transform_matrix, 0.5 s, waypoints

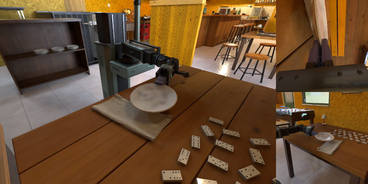R 566 -271 69, 24 -94 -22, 5 -22 97, 5. Camera 906 -750 359, -62 61 -50, 70 71 1
matrix: 0.969 0.054 0.241 0.566 0.247 -0.216 -0.945 -0.271 0.001 0.975 -0.223 0.069; gripper: 0.005

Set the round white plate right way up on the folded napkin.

matrix: 0.928 0.076 0.365 0.540 0.373 -0.193 -0.908 -0.369 0.001 0.978 -0.208 0.072; gripper: 0.000
